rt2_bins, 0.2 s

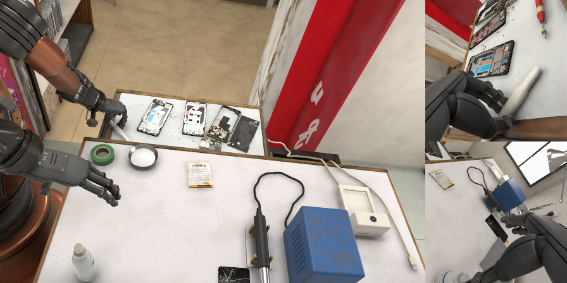R 450 -259 324, 0 0 -100, 100 9 0, 81, tips 13 -9 104, 19 103 98, 3 108 100, -12 105 96. L 415 180 13, 1 0 -100, -82 -57 0, 12, tips 13 -22 104, 20 -48 106, 5 -45 106, -8 -34 53. Camera 608 -564 836, 11 66 -75, 99 1 15

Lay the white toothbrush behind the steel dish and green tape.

0 128 128 128 128 128 128 0 128 128 128 128 128 128 128 128 128 128 128 128 129 128 131 128 128 128 255 128 128 128 129 127 129 128 128 128 128 128 128
